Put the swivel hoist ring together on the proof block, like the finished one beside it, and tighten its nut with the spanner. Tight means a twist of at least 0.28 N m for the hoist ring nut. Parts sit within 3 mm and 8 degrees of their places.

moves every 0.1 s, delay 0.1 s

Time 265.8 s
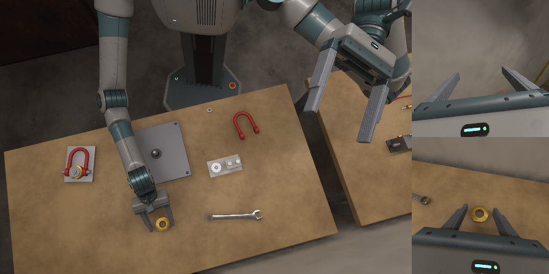C578 R455774216518574435403500474076e409737338 L559617277464507407414460531128e630680328

R499514502
hold
R499503502
hold
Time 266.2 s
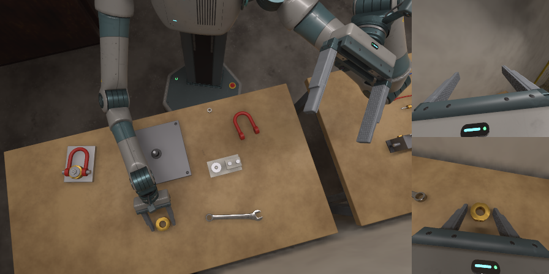C578 R455778216518573434403500474076e410738339 L559617277464507407414460531128e630680328

R499499501500501500460
R499499501500501500460
R500499501500500500460
R499499501500500500490
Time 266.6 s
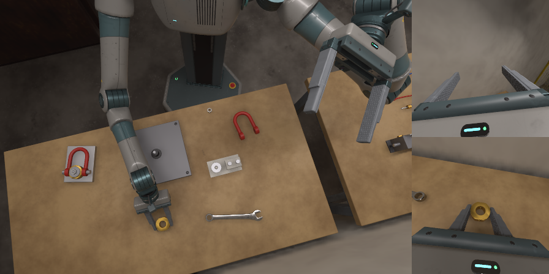C578 R455778216517574434403500475055e410738339 L559617277464507407414460531128e630680328

R499499501500500500490
R499499501500500500490
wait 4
R499490501
R499478501
R500459501
R500445504500498500500
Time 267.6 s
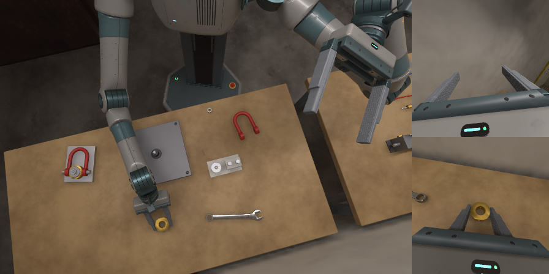C578 R455773216517574435403500475055e409736337 L559617276464507407414460531128e630680328

R501442513500492500500
R500448523500486500500
R500465532500480500500
R500479536499477499500
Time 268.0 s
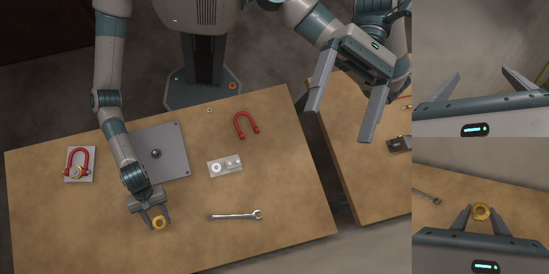C578 R455757222525574438407499463055e401732336 L559617277464507407414460531128e630680328

R500490538499476499500
R500495539500476499500
R500497540500475499500
R501498541500475500500e475499514
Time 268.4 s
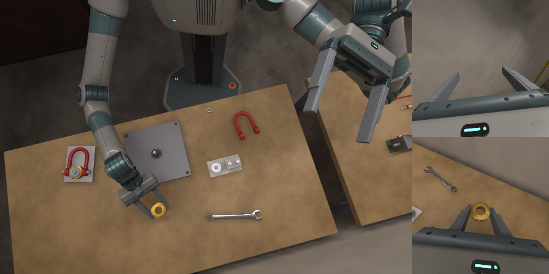C578 R456754234541574447421500439055e389732342 L559617277464507407414460531128e631680328

R500499541500475500500
R500498540500475499500
R499498540500475499500
R500498540500476499500
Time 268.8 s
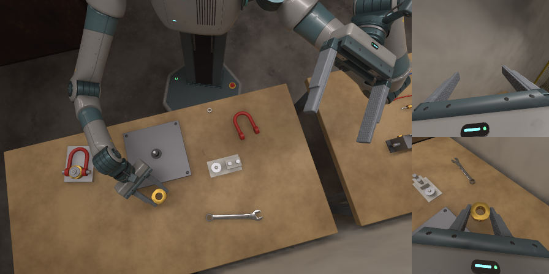C578 R456755248555574461442500419055e381731346 L559617277464507407414460531128e631680328

R500498540500476500500
R500498541500475500500
R500498540500475499500
R500498541500475499500
